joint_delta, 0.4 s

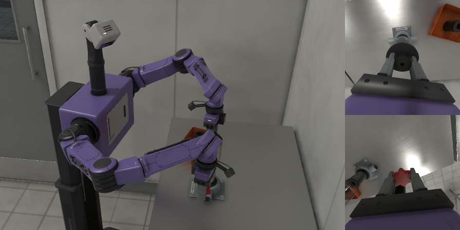R joints 105 44 87 82 -37 -122 -94, 566 -239 242, 0 0 -100, -7 -100 0, 42. L joints 118 15 78 76 -25 -114 92, 525 27 287, 0 0 -100, 6 100 0, 42. Torso joints 819. Base. Camera 776 -1259 1238, -26 80 -55, 95 32 2

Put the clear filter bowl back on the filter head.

R502500500500502498501490 L459515485543431568484490 T499 B500500500
